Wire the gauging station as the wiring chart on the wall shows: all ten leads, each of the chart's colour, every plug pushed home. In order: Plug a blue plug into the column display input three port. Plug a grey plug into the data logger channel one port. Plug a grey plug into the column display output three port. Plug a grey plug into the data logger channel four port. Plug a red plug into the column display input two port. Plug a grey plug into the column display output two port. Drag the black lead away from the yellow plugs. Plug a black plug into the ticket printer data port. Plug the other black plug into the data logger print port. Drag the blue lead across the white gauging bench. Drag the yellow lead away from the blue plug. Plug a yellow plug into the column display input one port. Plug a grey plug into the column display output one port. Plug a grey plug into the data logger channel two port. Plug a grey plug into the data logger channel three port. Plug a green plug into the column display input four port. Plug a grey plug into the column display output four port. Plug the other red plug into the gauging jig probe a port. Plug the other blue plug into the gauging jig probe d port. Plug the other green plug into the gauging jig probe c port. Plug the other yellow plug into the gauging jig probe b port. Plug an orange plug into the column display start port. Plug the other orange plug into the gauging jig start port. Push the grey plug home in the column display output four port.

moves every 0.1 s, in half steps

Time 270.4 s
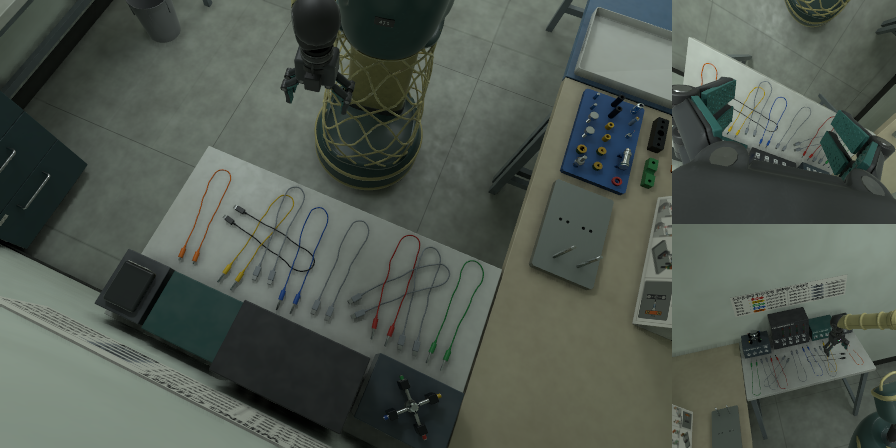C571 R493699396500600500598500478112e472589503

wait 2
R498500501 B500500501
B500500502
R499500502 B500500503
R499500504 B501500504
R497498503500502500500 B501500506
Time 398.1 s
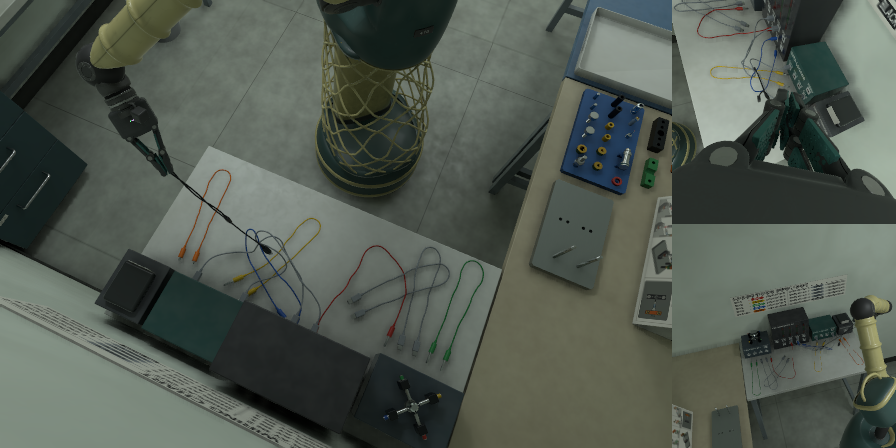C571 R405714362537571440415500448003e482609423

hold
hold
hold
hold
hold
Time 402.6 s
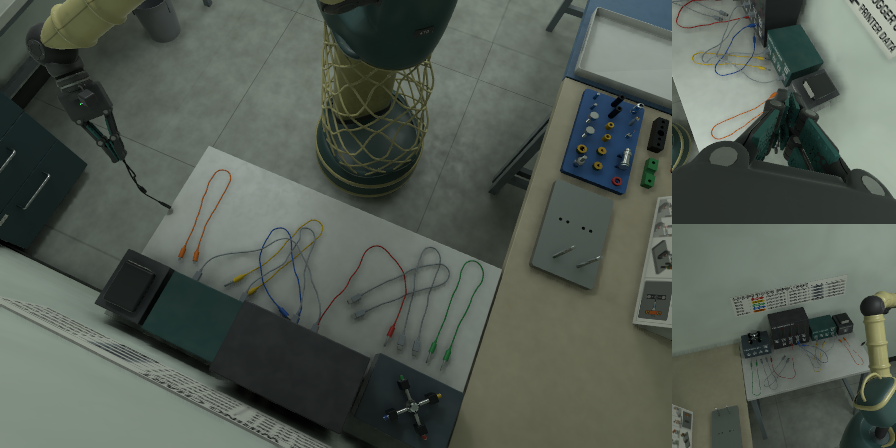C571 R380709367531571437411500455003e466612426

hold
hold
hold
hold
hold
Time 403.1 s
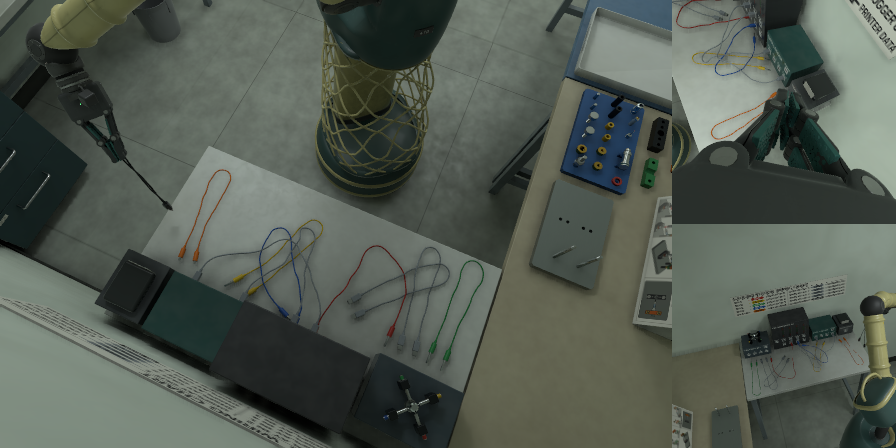C571 R380709367531571437411500455003e466612426

hold
hold
hold
hold
hold
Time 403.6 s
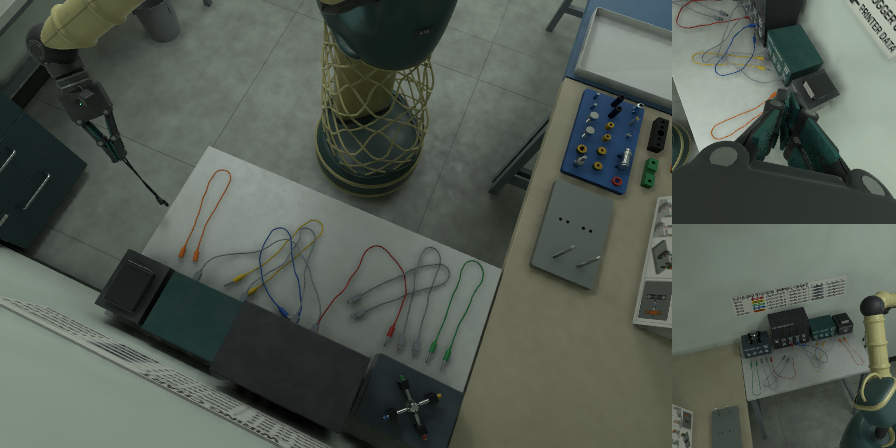C571 R380709367531571437411500455003e466612426

hold
hold
hold
hold
hold
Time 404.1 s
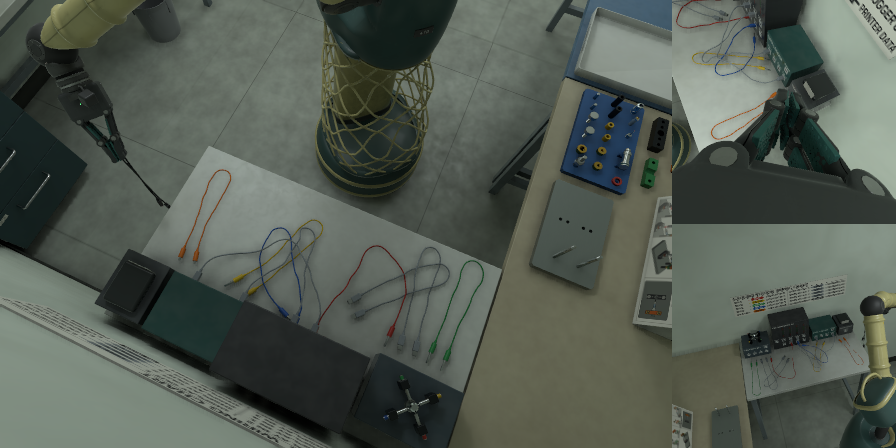C571 R380709367531571437411500455003e466612426

hold
hold
hold
hold
hold
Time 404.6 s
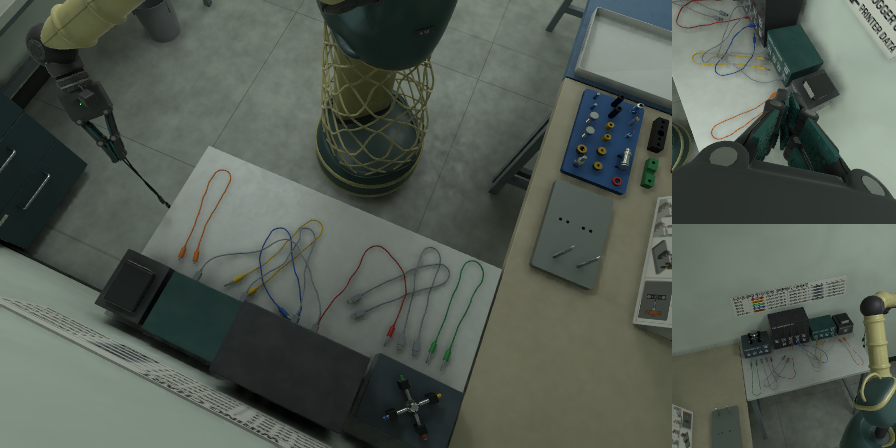C571 R380709367531571437411500455003e466612426

hold
hold
hold
hold
hold
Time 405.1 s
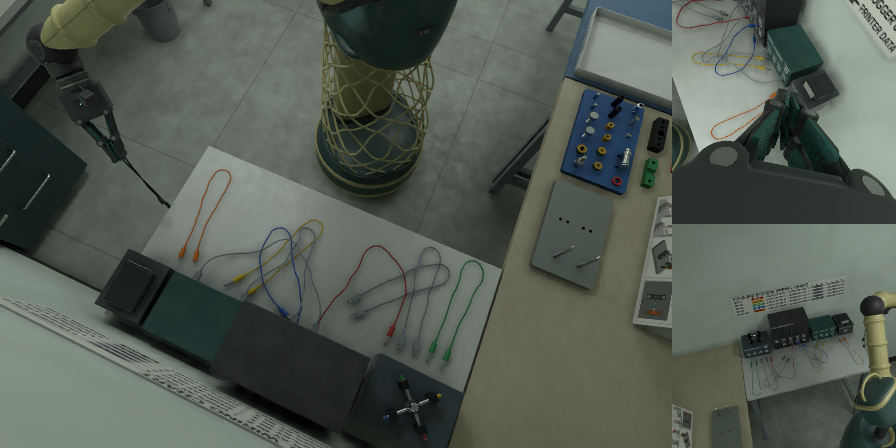C571 R380709367531571437411500455003e466612426

hold
hold
R502484501
R499468502
R499454502500498500500e511492505
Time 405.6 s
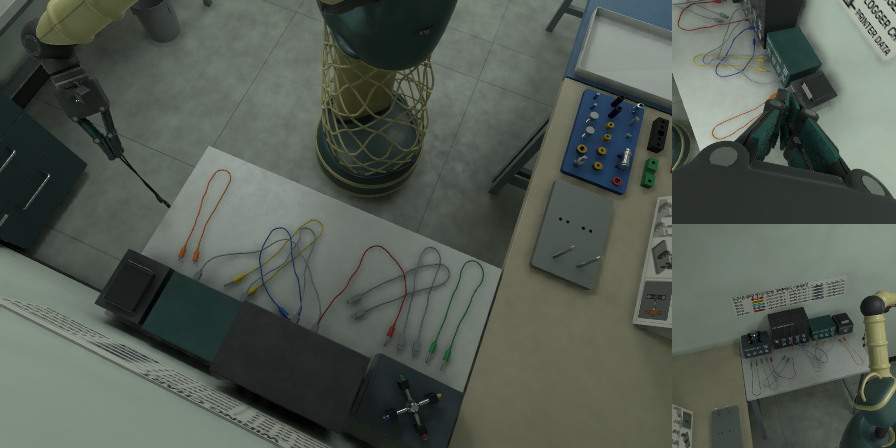C571 R379705367531571437411500455003e467611427

R501446502500496500500
R502446501500496500500
R504448499
R512456495500496500500e515490505
R522466488500494500500
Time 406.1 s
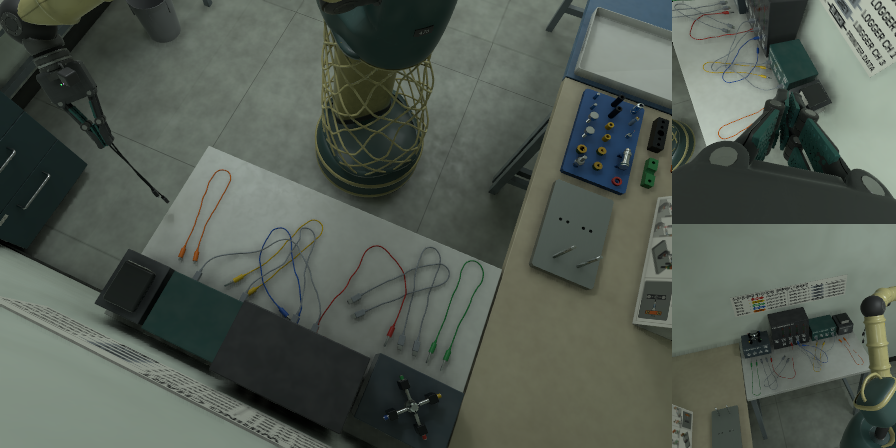C571 R381692367534571439412500452003e470608429

R533476481500492500500
R542484477500490500500
R547490477498490499500
R550492473498490499500e528500492
R549494471500490500500
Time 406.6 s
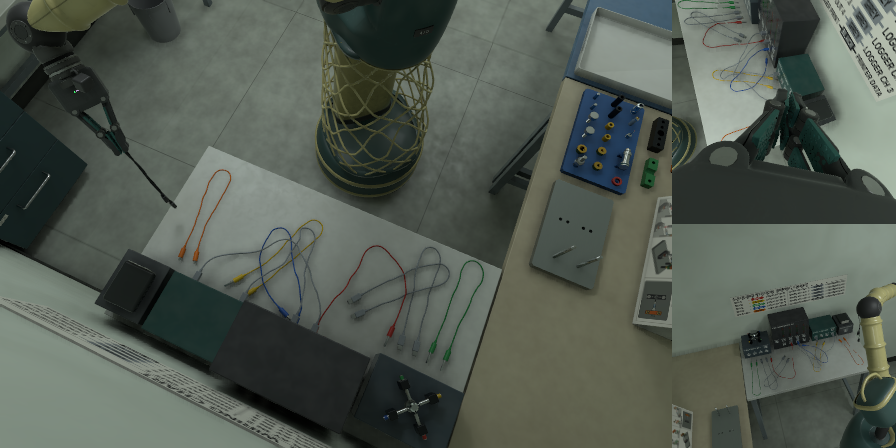C571 R393689360539571441417500444003e477606429

R549496471501490498500
R550500473501490498500
R549504475500490500500
R550508473500492500500e527502487
R547512475500492500500
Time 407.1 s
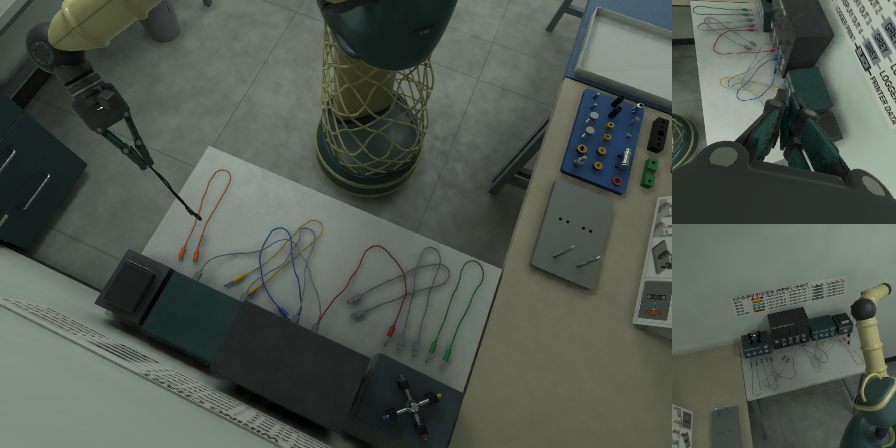C571 R406690352544571445422500438003e484606426

R545514476500492500500
R537512480500492500500
R534510483500492500500
R532510483500494500500e516506488
R530508484500496500500
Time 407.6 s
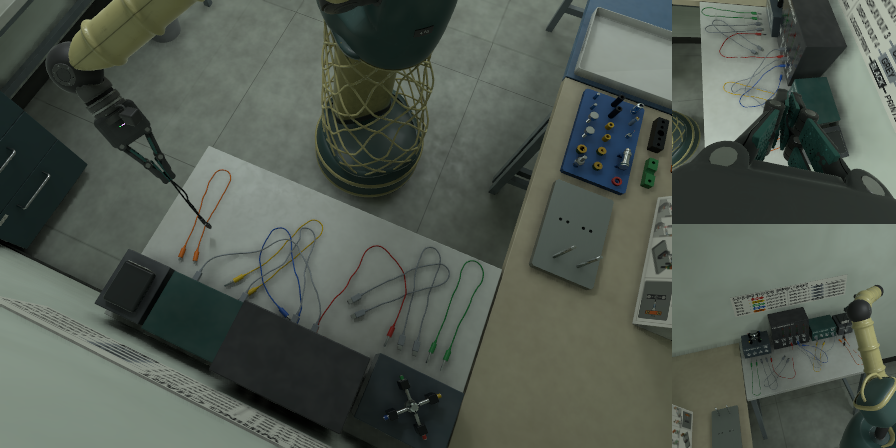C571 R415694347547571448426500433003e489607424

R527506487500496500500
R519504491498496499500
R514504494498496499500
R514504494500496500500
R514504494
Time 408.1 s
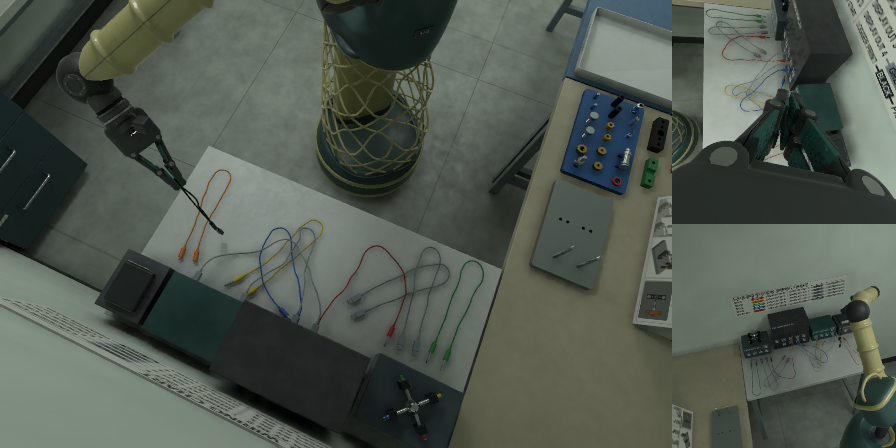C571 R420695344549571450429500430003e491607423

hold
hold
hold
hold
hold
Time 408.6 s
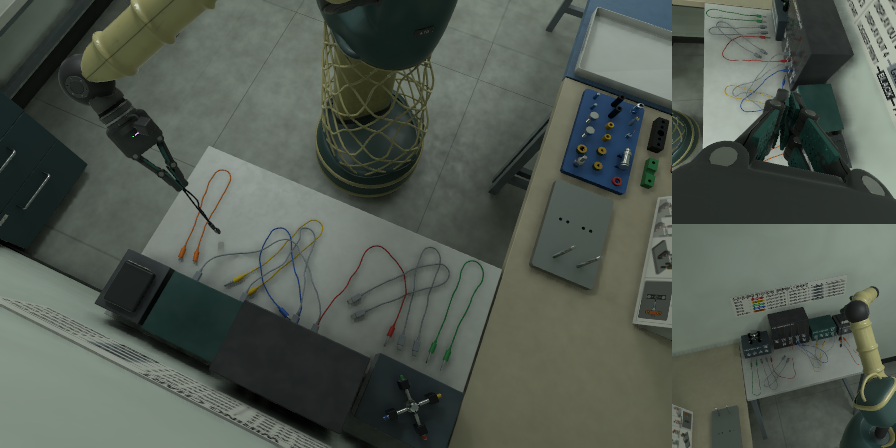C571 R420695344549571450429500430003e491607423

hold
R502498501
hold
hold
hold
